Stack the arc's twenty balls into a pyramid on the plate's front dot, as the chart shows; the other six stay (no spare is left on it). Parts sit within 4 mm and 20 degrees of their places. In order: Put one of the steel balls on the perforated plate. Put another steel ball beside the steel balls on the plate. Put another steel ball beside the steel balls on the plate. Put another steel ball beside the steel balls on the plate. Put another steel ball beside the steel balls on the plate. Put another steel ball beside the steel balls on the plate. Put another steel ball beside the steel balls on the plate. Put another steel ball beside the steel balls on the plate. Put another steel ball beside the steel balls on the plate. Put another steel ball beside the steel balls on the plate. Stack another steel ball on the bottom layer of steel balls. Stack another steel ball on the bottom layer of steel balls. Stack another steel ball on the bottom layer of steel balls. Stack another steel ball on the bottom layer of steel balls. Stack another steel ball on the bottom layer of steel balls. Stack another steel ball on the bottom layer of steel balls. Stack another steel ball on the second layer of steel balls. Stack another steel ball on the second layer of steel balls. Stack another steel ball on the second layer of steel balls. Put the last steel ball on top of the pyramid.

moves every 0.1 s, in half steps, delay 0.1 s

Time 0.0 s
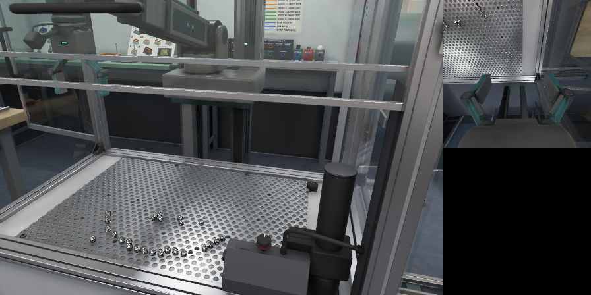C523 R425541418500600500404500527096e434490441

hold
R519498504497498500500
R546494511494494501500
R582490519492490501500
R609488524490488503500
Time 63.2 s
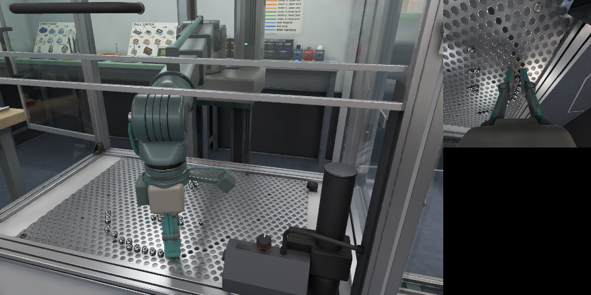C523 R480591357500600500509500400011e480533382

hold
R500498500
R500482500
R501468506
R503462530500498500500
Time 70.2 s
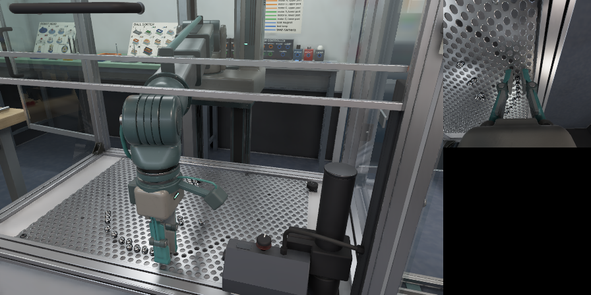C523 R477591354500600500473500404012e478533379

R500498500
R500482500
R499466504
R505462528
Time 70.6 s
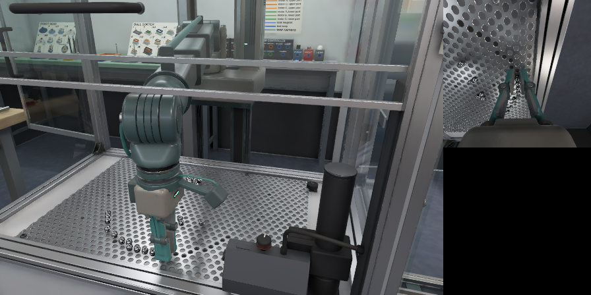C523 R477590354500600500473500404011e478532379

R513470558
R521480591
R526486612
R526492625
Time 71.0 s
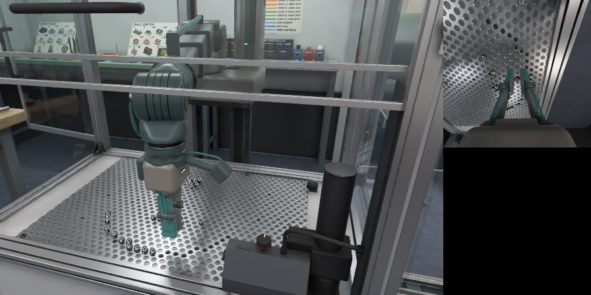C523 R480585365500600500473500404011e479527387

R529496629
R527498630
R529500629
R529504629
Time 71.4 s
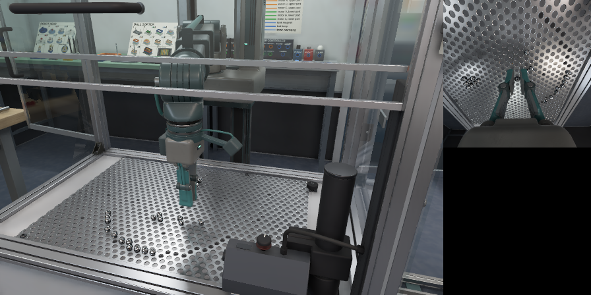C523 R484584387500600500473500404011e484526409

R528508626
R524510611
R521510591
R515512562
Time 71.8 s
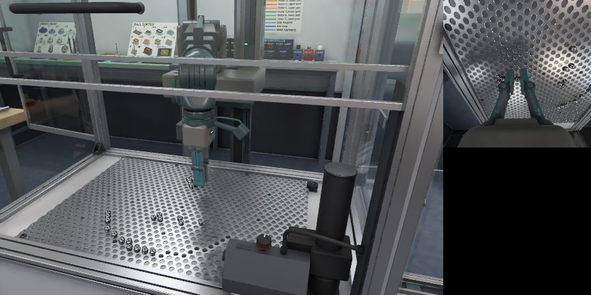C523 R489585408500600500473500404011e488527431

R508512540
hold
hold
hold
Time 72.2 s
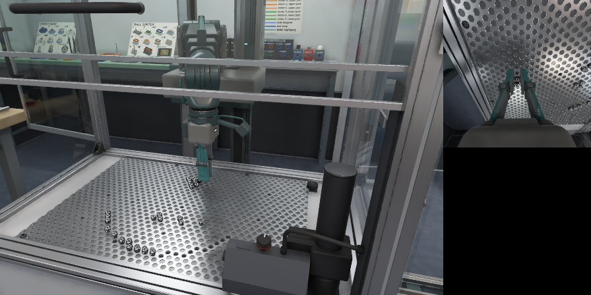C523 R491587414500600500473500404011e489528439

hold
R500510500
R500520500
R500522500
R500516500
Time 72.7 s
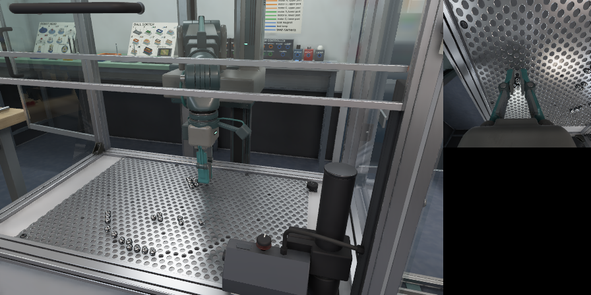C523 R491589415500600500473500404011e489530439

R500512500
R500508500500500500508
R500506500
hold
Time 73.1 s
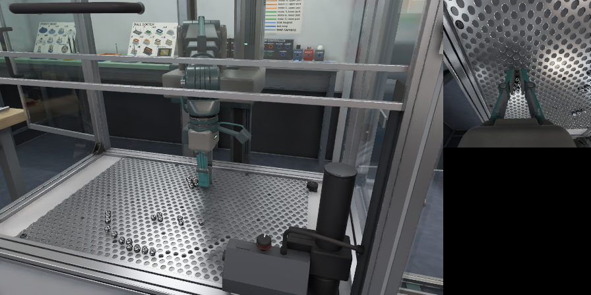C523 R491591414500600500473500404012e489532439

hold
R500496500
R500482500
R500466497
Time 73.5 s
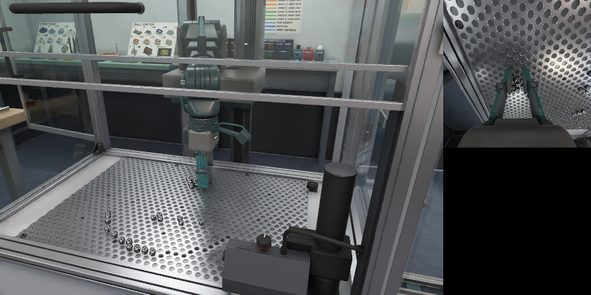C523 R491591414500600500473500404019e489532439

R493462473500498500500
R484466444500496500500
R474474410500496500500
R469480389500494500500
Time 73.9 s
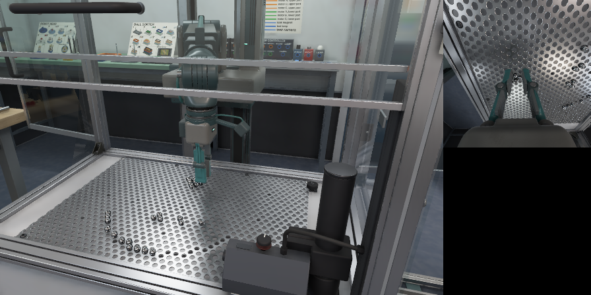C523 R489585409500600500474500403019e488527436

R465484377500494500500
R465488374500494500500
R463492373500494500500
R465494374500494500500
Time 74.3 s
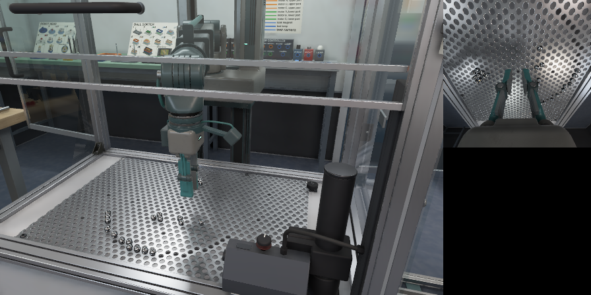C523 R483582388500600500477500403019e483525416

R465496374499492502500
R465500377
R467502391499494502500
R474506410498496499500
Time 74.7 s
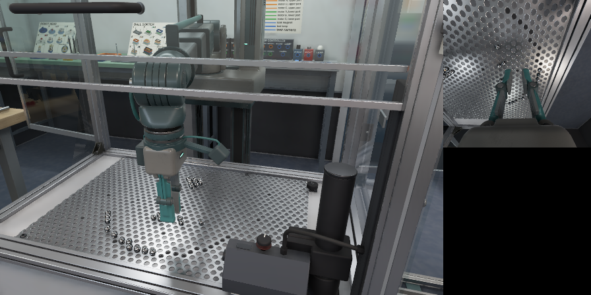C523 R477582366500600500481500402019e478524394

R483508438
R490510463498498499500
R496506482
R497504493
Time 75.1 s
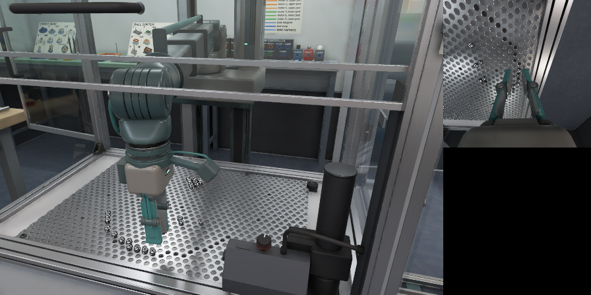C523 R474583356500600500483500401019e475525381

hold
hold
hold
R500520500
R500538500
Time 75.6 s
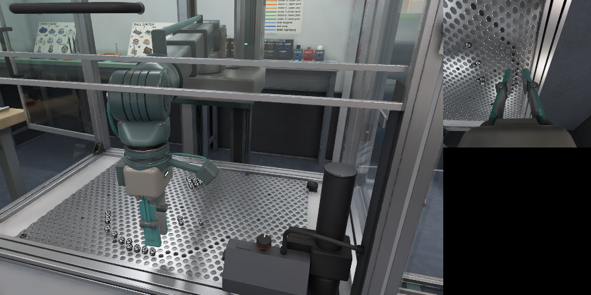C523 R474583355500600500483500401019e474526381

R500546500
R500536500
R500522500
R499514502
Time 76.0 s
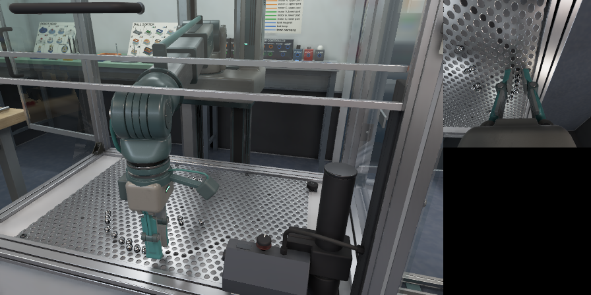C523 R474590355500600500483500401019e474531380

hold
hold
R500500500
R500500500500500500490
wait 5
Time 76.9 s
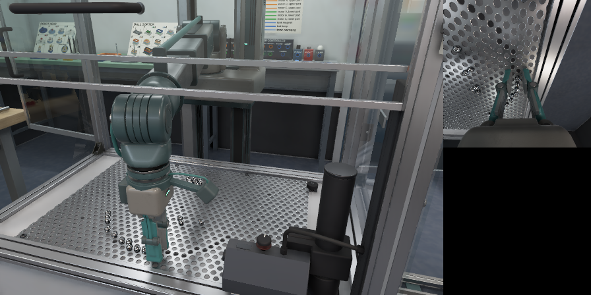C523 R473591356500600500483500401019e474533381

hold
hold
R500490500
R500474500
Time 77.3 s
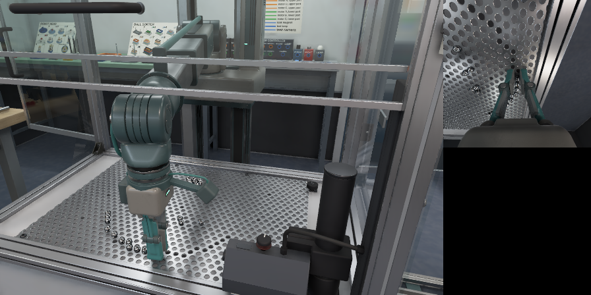C523 R473591356500600500483500401011e474533381

R503464512500498500500
R512466535500494500500
R521476564500490500500
R529484590500488500500
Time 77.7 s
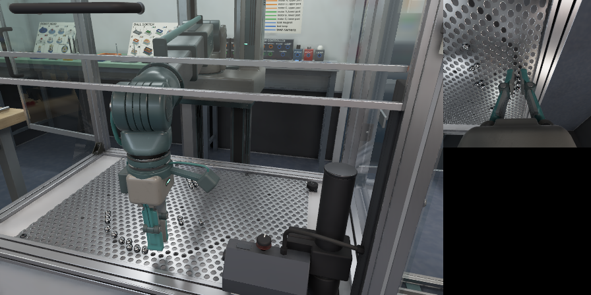C523 R474587358500600500484500401011e475529383

R532490606500486500500
R535494613502484501500
R535496613502484501500
R536498612500484500500
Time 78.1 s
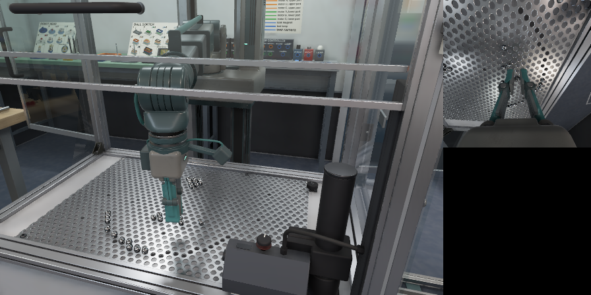C523 R479584374500600500492500400011e480526399

R533500612500484500500
R535502613500484500500
R533504612500484500500
R534506610501484498500
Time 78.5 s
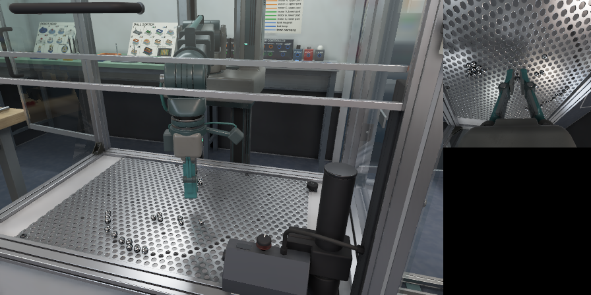C523 R485584394500600500502500400011e485526419

R532508604501484498500
R529510590501486498500
R520512568500490500500
R513512544502494501500
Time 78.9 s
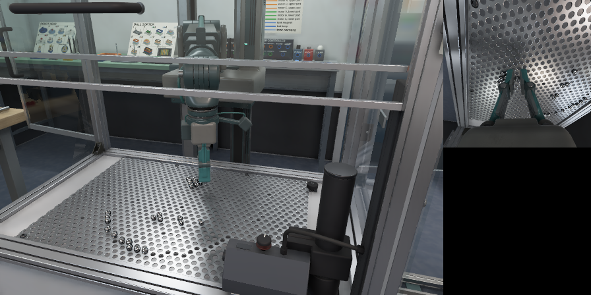C523 R491586412500600500511500401011e489527437

R507510525
hold
hold
hold
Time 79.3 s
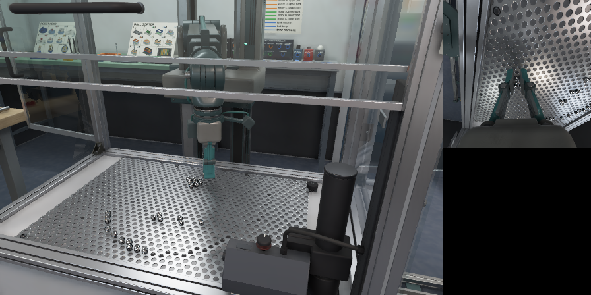C523 R493587418500600500514500401011e491529443

hold
R500510500
R500518500
R500522500
R500518500
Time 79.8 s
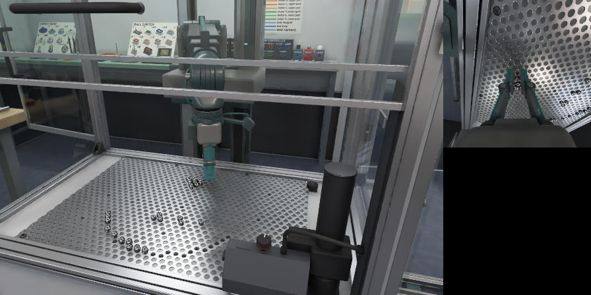C523 R493589418500600500514500401011e491530443

R500512500
R500508500498500499508
hold
hold
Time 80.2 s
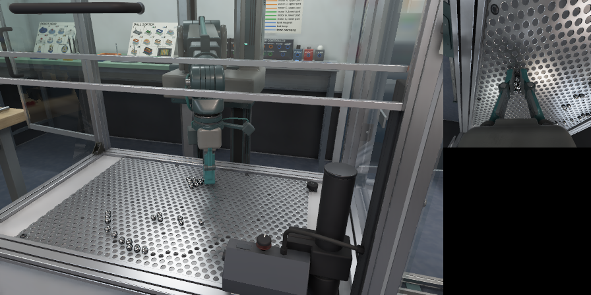C523 R493591418500600500514500401011e491532443

hold
R500498500
R500482500
R498468496
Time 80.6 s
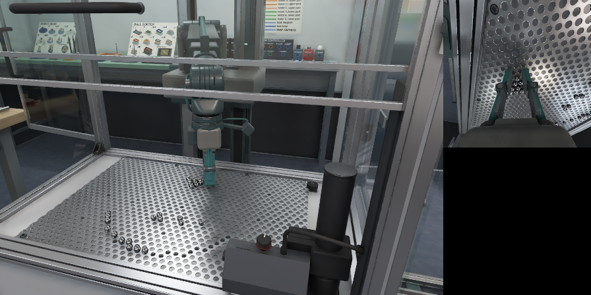C523 R493591418500600500514500401019e491532443

R492462477
R482468450
R473476421
R465482404502502501500
